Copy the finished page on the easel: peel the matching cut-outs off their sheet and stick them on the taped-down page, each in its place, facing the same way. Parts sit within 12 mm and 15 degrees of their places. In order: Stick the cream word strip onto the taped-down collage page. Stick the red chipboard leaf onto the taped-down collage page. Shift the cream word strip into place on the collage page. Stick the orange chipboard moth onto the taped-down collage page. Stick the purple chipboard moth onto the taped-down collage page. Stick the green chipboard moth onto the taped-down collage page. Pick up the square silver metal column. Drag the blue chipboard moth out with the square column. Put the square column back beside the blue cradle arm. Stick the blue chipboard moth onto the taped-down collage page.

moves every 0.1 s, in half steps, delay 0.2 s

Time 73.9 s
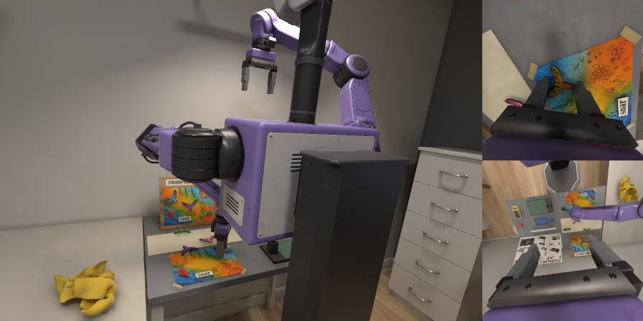C513 R514485464500600500410500455094e591463460 L492639458500600500486500401061e436529426

L449476505500596500500e460486466
L444486503498604501500e463494466
L443488504498606501500e463496466
L442492503498608501500e466498466
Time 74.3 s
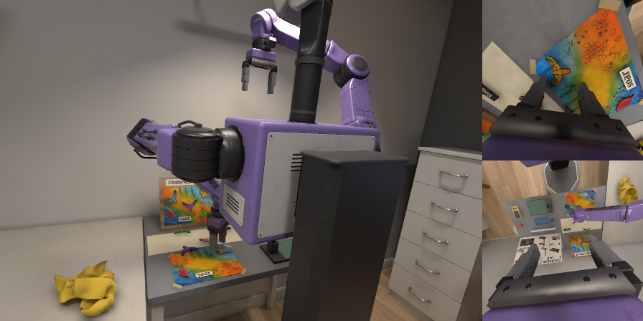C513 R514485464500600500411500455094e591463459 L486634459500600501448501414061e431527421

L443494504498608501500e466500464
L443494504500610500500e467500465
L443496504500610500500e470502465
L442498503500610500500e473506465
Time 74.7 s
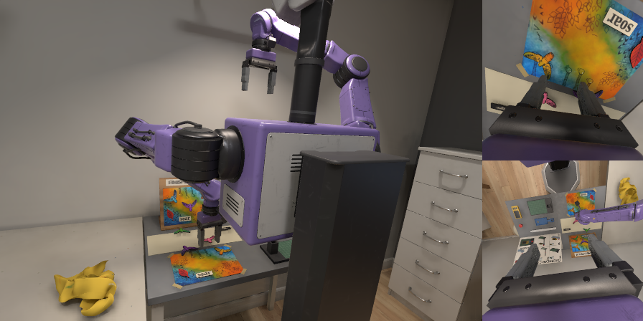C513 R514485464500600500411500455094e591463459 L477633460500600500410500455061e426527416

L443500504498608501500e474506467
L443502504498608501500e475506468
Re501498502 L443504504498608501500e478510469
L444504503500606500500e479508470
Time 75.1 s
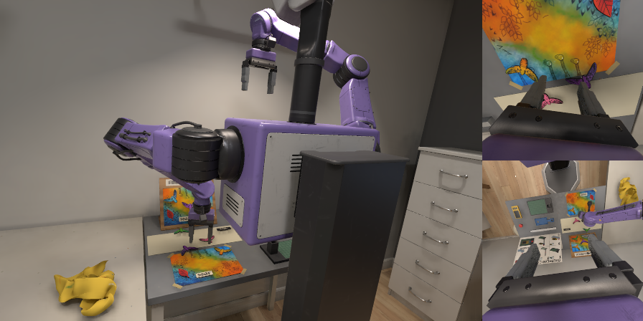C513 R514485464500600500411500455094e591463459 L469633460500600500401500511061e421528411

L447504503500600500500e482506473
L456506501500582500500e487508479
L467504502501562502500e489508481
L480502501501538502500
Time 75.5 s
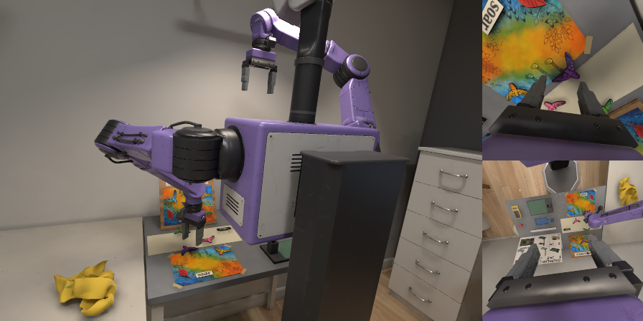C513 R514485464500600500411500455094e591463459 L460633461500600500421500562061e418529407

hold
hold
hold
hold
